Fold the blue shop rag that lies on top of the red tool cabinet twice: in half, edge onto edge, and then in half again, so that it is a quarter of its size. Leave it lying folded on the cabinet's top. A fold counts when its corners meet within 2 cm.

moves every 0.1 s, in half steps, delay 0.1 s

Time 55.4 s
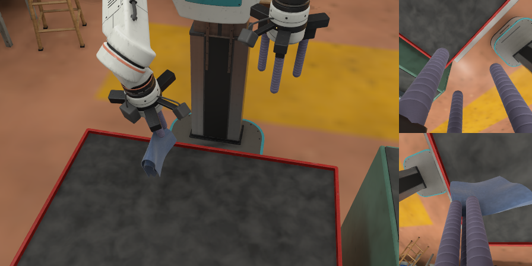C546 R473668410516597520532514406010e453593495 L537630412500600501431500572066e562551507

R455506496
R466506502501498498500
R478512506499498494500
R484522508499500489500
R478528509498500483500
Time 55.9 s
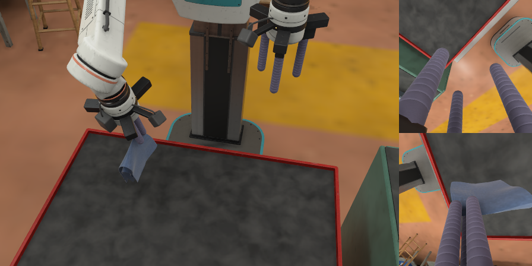C546 R464670408518596522535514407010e448597494 L537630412500600500431500572066e562551508

R470532510496500479500
R463530515494502478500
R463526519496502476500
R463522522496500476500
R462524523494498478500
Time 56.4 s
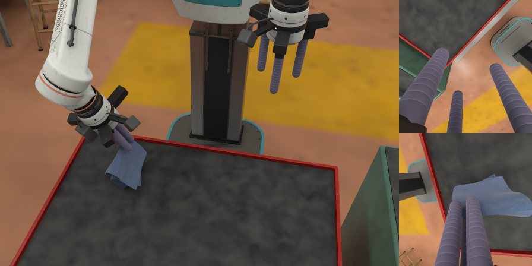C546 R455679411536592518536505407010e435596496 L537630412500600501431500572066e562551507

R463524522494500478500
R463524522497500478500
R463524522497500478500
R463524522496500476500
R464526523496500476500
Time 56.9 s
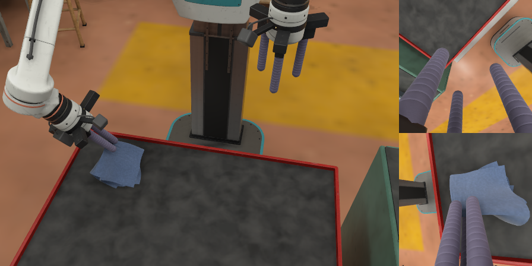C546 R445686416554583515536493407010e420598499 L537630412500600501431500572066e562551507

R466526522497500478500
R467528523497500478500
R469528521496500479500
R475524519496500482500
R482518517498500486514
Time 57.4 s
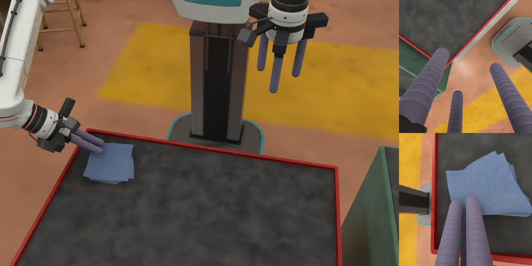C546 R435694421571570512534482408010e406608503 L537630412500600501431500572066e562551508

R491512511
R498506506
hold
hold
hold
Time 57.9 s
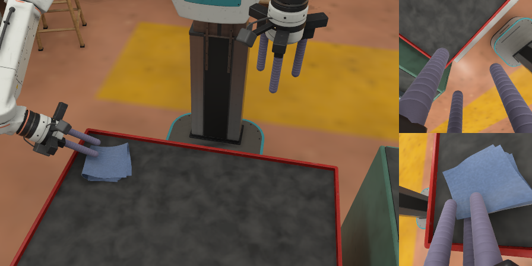C546 R432698423575565512532479408024e403613504 L537630412500600501431500572066e562551508

hold
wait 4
R508496503498500499500
hold
hold
hold
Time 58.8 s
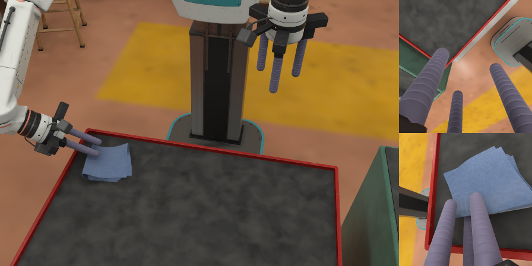C546 R432698423575565511532478408024e403612504 L537630412500600501431500572066e562551507

hold
R498496503500500500503
R494492505
R485486506
R480480507500500503500
R481480508500500507500
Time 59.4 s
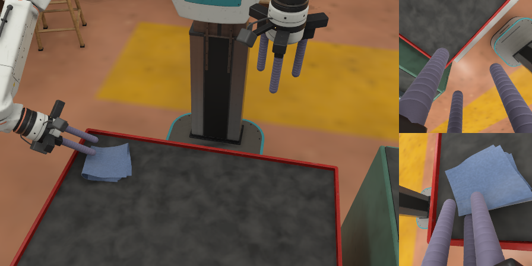C546 R429695424575565511532479408027e401612505 L537630412500600501431500572066e562551507

R484482511497500513500
R483476515497500520500
R483468522496500525509
R485462529494500531500
R487458533496500535519
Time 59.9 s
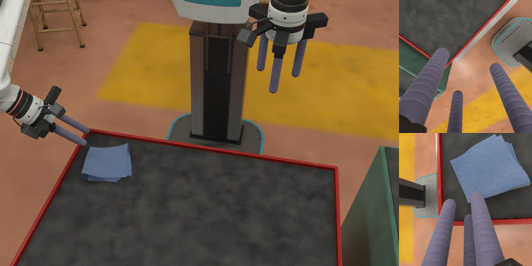C546 R424690427563577509535482408028e402599508 L537630412500600501431500572066e562551507

R492456534496500535500
R496458535496500535510
R499460537496498535500
R501460538496498535510
R502458537496500535500
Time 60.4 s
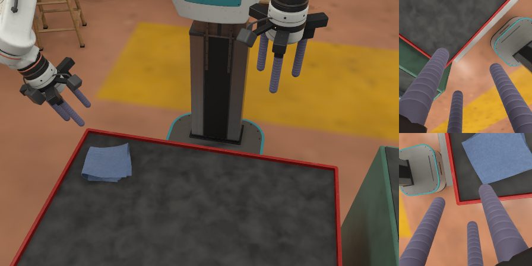C546 R422679437535594505540490409061e412573519 L537630412500600501431500572066e561551507

R503458538494500534500
R505462536496500532500
R503466532497500530500
R503474525497500523500
R504482518498500516500
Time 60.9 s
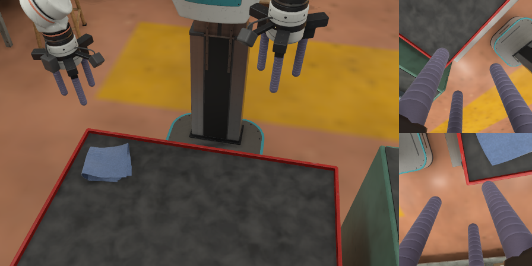C546 R423668447503600500542498409066e435553531 L537630412500600501431500572066e561551507

R500490510
R499496504
hold
hold
hold
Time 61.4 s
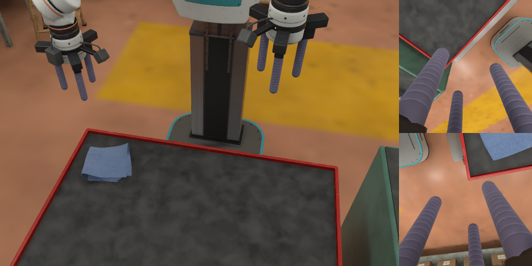C546 R423667447500600500542500409066e438552532 L537630412500600501431500572066e561551507

hold
R501502498498504496497
R500506493496508492500
R500510487494512488500
R501512483491516483492
R500514480490520480500
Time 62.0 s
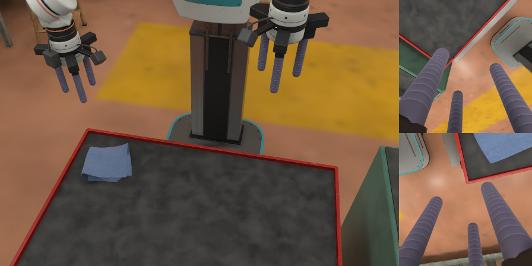C546 R423668446506600497536495407063e434553531 L537630412500600500431500572066e561551507

R501516478489522479495
R501520478487522477500
R503520480487522477494
R503520480489522479500
R505520481489522479495
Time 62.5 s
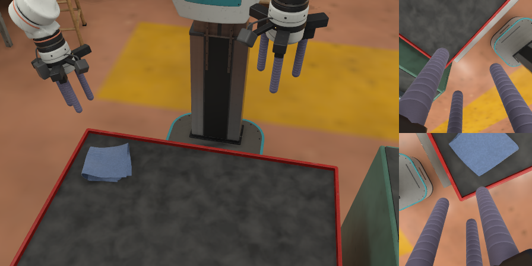C546 R423674439524596484514480403044e421557531 L537630412500600501431500572066e561551507

R505522484489522479500
R505522484487522477495
R505522484487522477500
R507522485489522479495
R508522486489522479500
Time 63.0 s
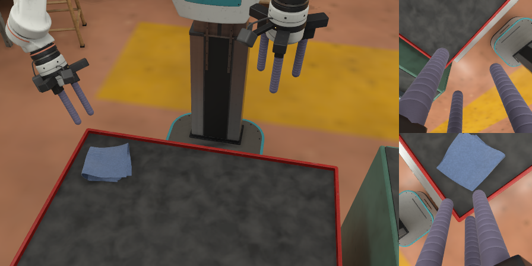C546 R424681433538586467488469406034e407564532 L537630412500600501431500572066e562551507

R507524488487520477497
R507524488487522477500
R507526488489520479500
R508534486493514487500
R511546486496506495500
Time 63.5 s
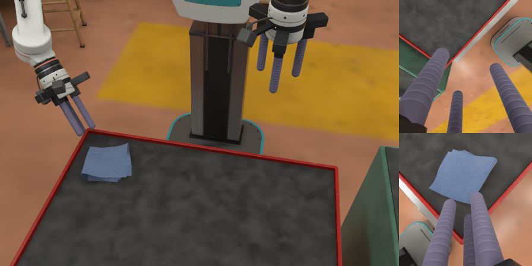C546 R425688429547573450462465414026e390577536 L537630412500600500431500572066e561551507

R514540488
R512528491
R508512496
hold
hold
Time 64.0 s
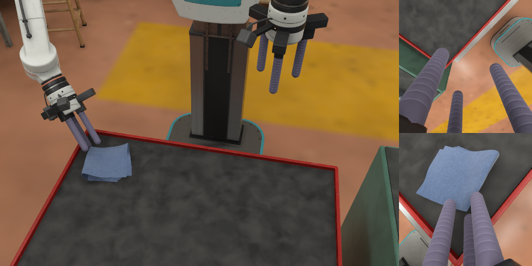C546 R428698426547571448459465416026e386586532 L537630412500600501431500572066e561551507

hold
R508498496
R515498491498502499500
R518498486
R518498486
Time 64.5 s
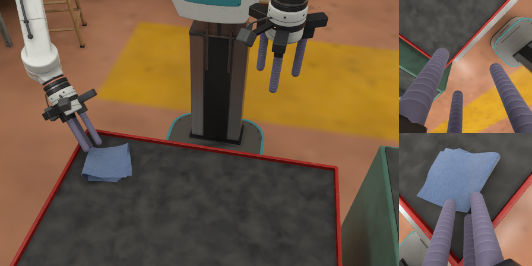C546 R429698424547571447458465416026e387587530 L537630412500600501431500572066e561551507

R518496486
R517496488
R513498493
R510498497
R506498499
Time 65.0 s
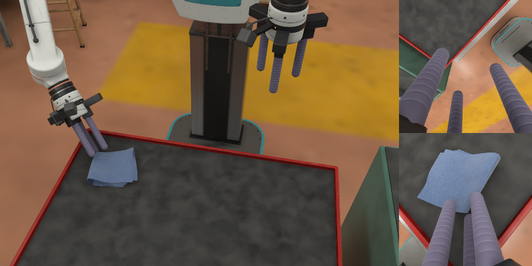C546 R433698421547571447458465416026e389587527 L537630412500600500431500572066e561551507

hold
hold
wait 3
R500498500
hold
hold
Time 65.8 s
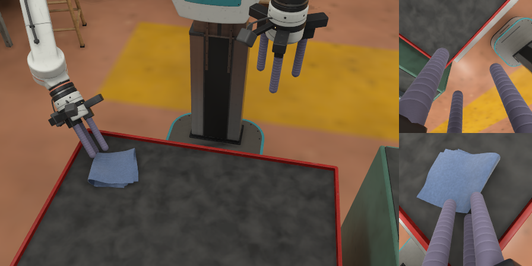C546 R433698420547570447458465416026e389587527 L537630412500600501431500572066e561551507

hold
L483498502500496503497
L459498501502492507491
L437500500504488511500
L420504499506484512494
L407506499505482514500
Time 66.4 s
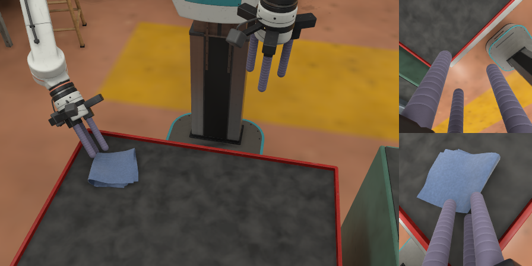C546 R434698420547570447458465416026e389587527 L528630412495600502427495568057e559553505

L400510499505482516493
L400512499507480518500
R503496502 L403516498507480518494
L401522497507480518500
L403526498507480518493
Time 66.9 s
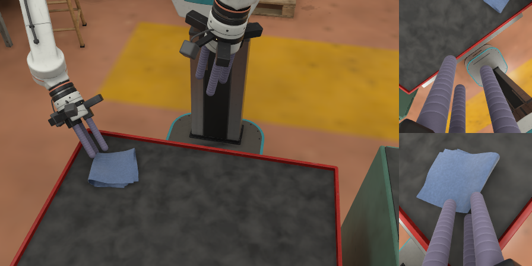C546 R433698420547570447458465416026e389587527 L501633411481598506417480552038e550560499

L406530498505480516500
L406536498504480518493
L410542499504482518500
L416548498507482518494e463542476
L421558497507480518500e464544478
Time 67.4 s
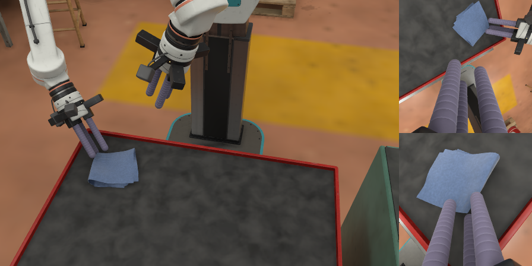C546 R433698420547570447458465416026e389587527 L471644410463593507413463533020e539570492

L426564498505480516496
L434572500505480516500
L443576499504480518500
L451582498504480518500
L460588499505480516500
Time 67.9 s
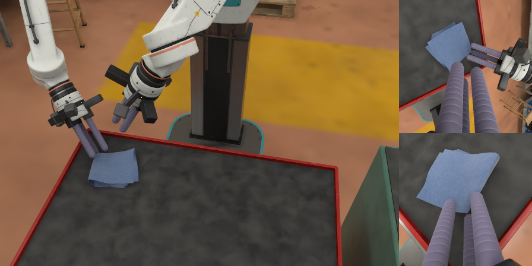C546 R433698420547570447458465416026e389587527 L452662409450586505415450515014e534578488

L470592500505482516500
L478592499503484515500
L489586501501488508500
L496576502
L500558503e487544485
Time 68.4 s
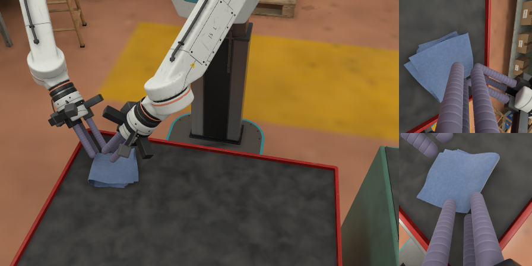C546 R433698420547570447458465416026e389587527 L443687408439579500421439500014e532590481

L503540502e489536489
L503522502e496526489
L503514502e496522492
L504508501e493520492
L503506502e496516495
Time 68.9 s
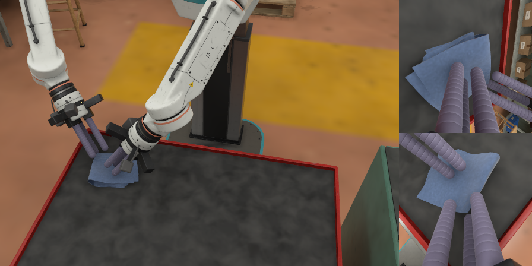C546 R433698420547570447458465416026e389587527 L443698409439579500421439500014e531597479

Le496514495
hold
L503504502
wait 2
R503494500
R504488498502498501500
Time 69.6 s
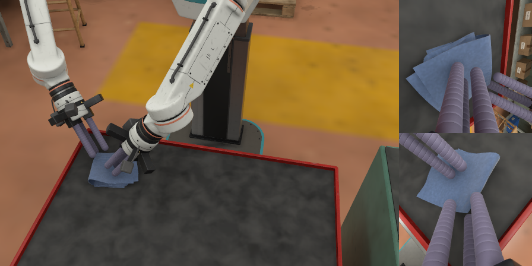C546 R434697420547570447458465416026e389587527 L443698408439579499421439500013e531597479

R507486498
R508486496
R509486495
R510486493
R513490493
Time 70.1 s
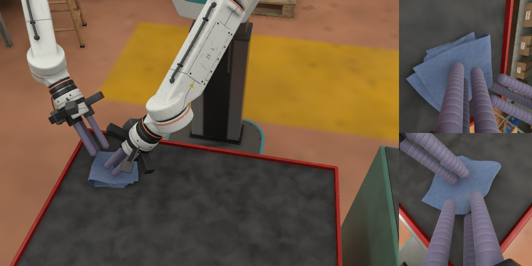C546 R435694419547571448459465416026e392584526 L443698408439579499421439500013e531597479

R513492493
R512496491
R510500493
hold
hold
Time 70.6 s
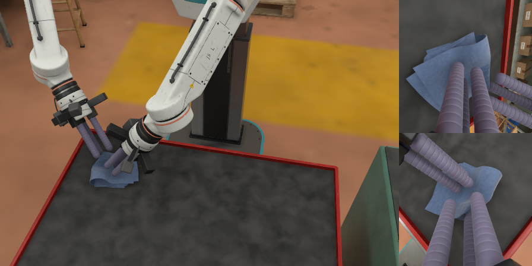C546 R438694416547571448459465416026e394584524 L443698408439579499421439500013e531597479

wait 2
R502502501
R502508501497502500500
R502510501
R503510502
R506508499
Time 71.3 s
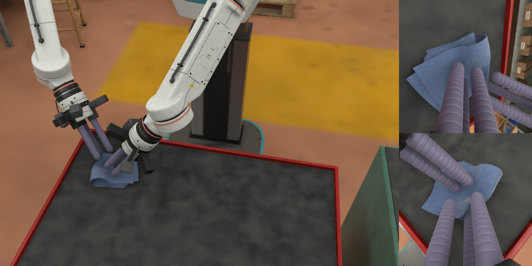C546 R438696416547570446458464416026e393586524 L443698408439579499421439500013e531597479

R507508498
R507506498
R508502496500500500496
R508500496
hold
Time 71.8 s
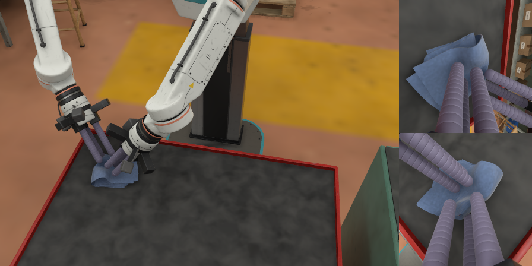C546 R439698416547570447458464416026e393587522 L443698408439579499421439500013e531597479

R504498498
R503498500
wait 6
R503500500
hold
hold
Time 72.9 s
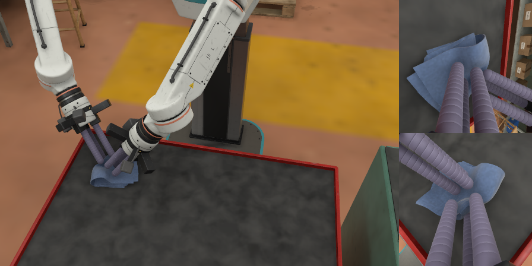C546 R439698415547570447458464416022e393588522 L443698408439579499421439500013e531597479

hold
R502490501500498500503
R500482500
R500478500502500501500
R498480499
R496486502
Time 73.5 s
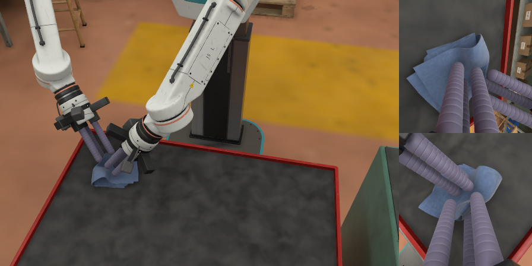C546 R439695415547571447459464416025e395585522 L443698408439579499421439500013e531597479

R494490505
R492494507
R492498507
hold
hold
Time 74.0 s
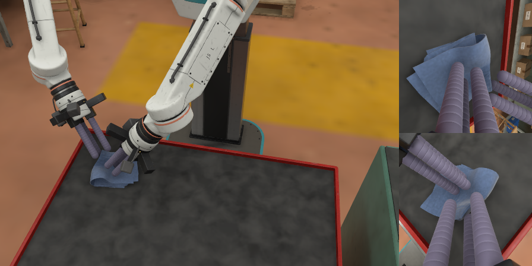C546 R436693416547571447459465416025e394584524 L443698408439579499421439500013e531597479

hold
hold
R494498505
R488500509
R486502515498500499500
R488508519
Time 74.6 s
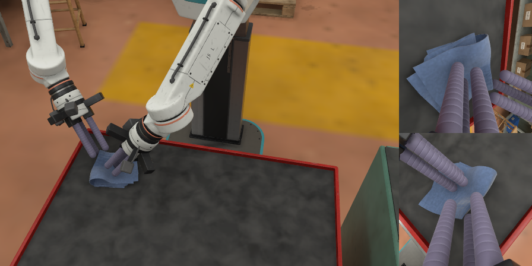C546 R435693417547571447459465416025e393584525 L443698408439579499421439500013e531597479

R493512520500500500500
R499516517
R503514512
R505512506
hold
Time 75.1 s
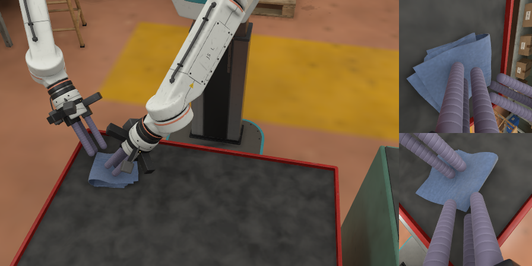C546 R433697421547571447459465416025e389587527 L443698408439579499421439500013e531597479

hold
hold
hold
R504490501511500509513e543472477 L505502504500500510500
R506482499519500517530e586442460 L506500502501500518500
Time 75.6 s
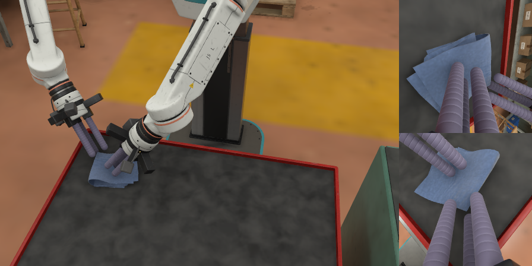C546 R433698421547572448459466416025e389587527 L443698408438578499422438500014e531597479

R512482494523500523500e607440453 L509500502501500521500
R513490493524500524532e609458450 L509500502501500521500
R510500493526500522500e610476449 L506502502501502516500
R508508493524500521500
R508512493518500516500
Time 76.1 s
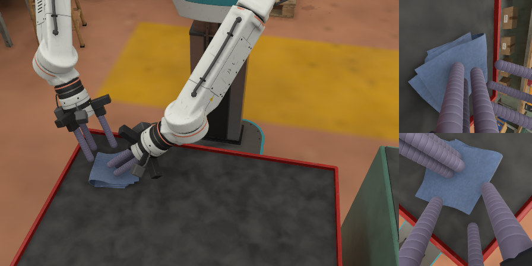C546 R435696419530589466465478409062e415573516 L444698408426567500433426500013e542600473

R509512495508500509500
R504508498
R500502500
hold
hold
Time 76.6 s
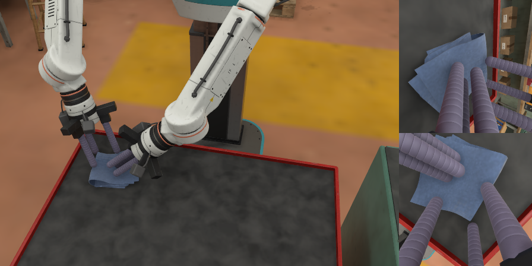C546 R436698418525593472466481408062e426574511 L444698408426567500433426500013e542600473

R506498499502500501500
R509498495
R509500495
R507498498498500499500
R504492498489500491500
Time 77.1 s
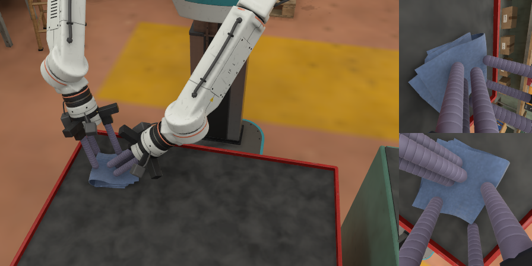C546 R438698416525593472466481408062e428574510 L444698408426567500433426500013e542600473

R503488500481500483500
R499486502476500479500
R499484502476500479500
R500484503477500477500
R503484502477500477500
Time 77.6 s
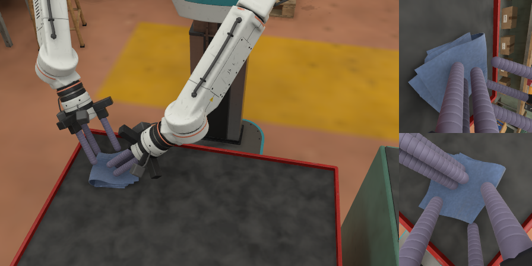C546 R438695416539581456462470412062e409577517 L444697408426567500433426500013e542600473

R503486502476500479500
R503486502476500479500
R500488503476500479500
R499488502477500480500
R503490500484500485500
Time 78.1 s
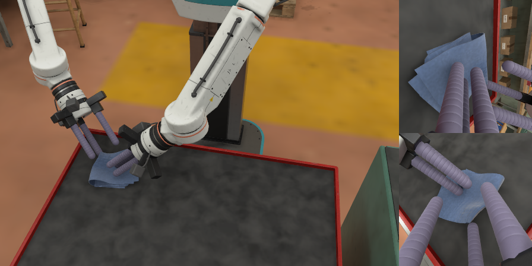C546 R438692417553560440455460420062e382594531 L444698408426567500433426500013e542600473

R508494496
R512500494
R513502493502500501500
hold
hold
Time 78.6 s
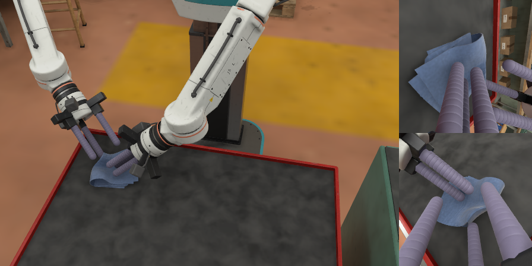C546 R440692415555555437453458422062e377603533 L444698408426567500433426500013e542600473

hold
hold
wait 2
R504498501
hold
hold
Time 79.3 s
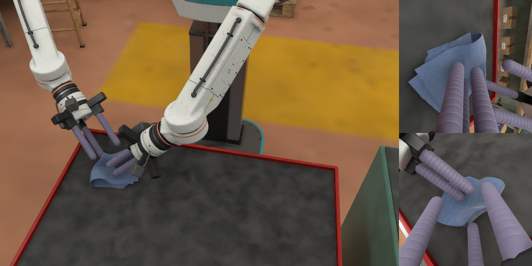C546 R440692415555555437453458422062e377603533 L444698408426567500433426500013e542600473

hold
R501498506
R498500509
R497500510
R497498508
R499498504
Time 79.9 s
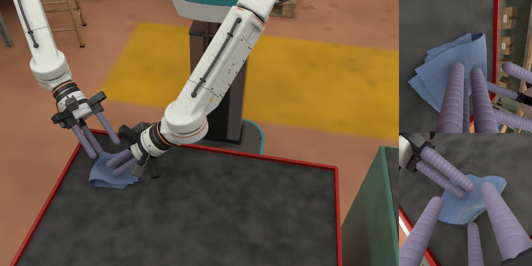C546 R439692417555555437453458422062e376603535 L444698408426567500433426500013e542600473

hold
R502498501
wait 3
R502498501
R499498502
hold
hold
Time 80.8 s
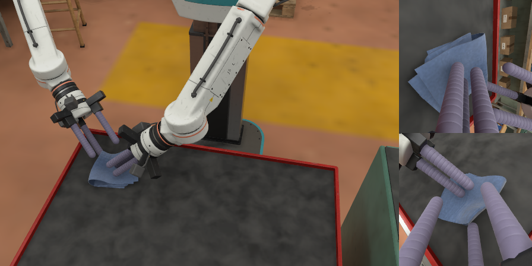C546 R438692417555555437453458422062e376603535 L444698408426567500433426500013e542600473

hold
R496494502 L495504506
R488490503 L484504508
R476488504 L471504511
R467490507 L463504512
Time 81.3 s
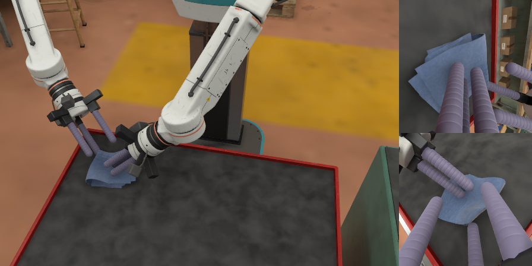C546 R435691417555555437453458422062e375602536 L440698409426567500433426500013e540601473

R461492508 L457504513
R460494509 L456504514
R459498511 L456504514
R460496509 L456504514
R461498508 L460504512
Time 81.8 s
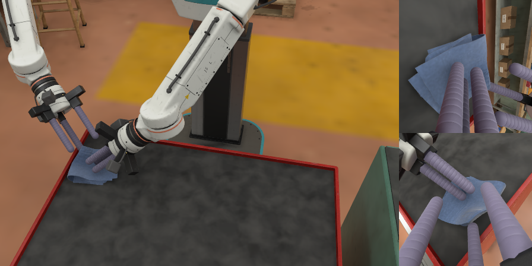C546 R424690419555555437453458422062e373601540 L429698411426567500433426500013e533604475

R467498507 L465504513
R475498506 L474504510
R484498505 L483504509
L492504507
hold
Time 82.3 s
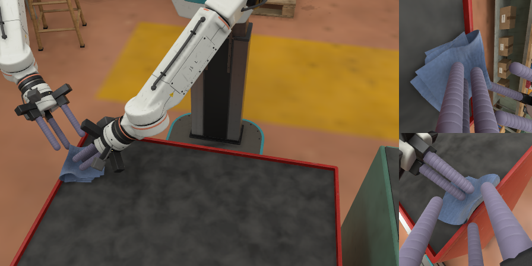C546 R417690421555555437453458422062e371601544 L421697413426567500433426500013e527607477

R502498501
L501504506500500500500
hold
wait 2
R500504507497498498504
R493510512492498494510
